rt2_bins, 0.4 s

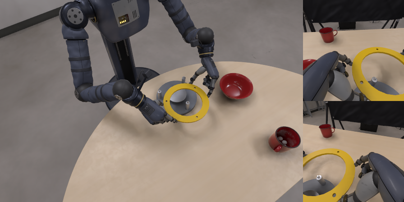R 580 -120 119, 2 59 -81, 100 -4 0, 56, tips 16 -1 124, 15 95 125, 6 44 74, -10 40 66, -21 39 59. L 572 66 117, 7 -58 -81, -99 -13 0, 56, tips 16 2 124, 15 -94 125, 6 -44 74, -10 -40 66, -22 -39 60. Base. Camera 874 -360 815, -46 27 -85, 58 81 -7

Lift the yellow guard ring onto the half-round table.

0 182 109 121 132 127 118 147 128 128 128 128 128 128 128 128 128 128 128 128 128 128 128 188 109 120 122 127 119 147 128 128 128 128 129 127 128 128 128 128 128 128 128 128 128 128 128 128
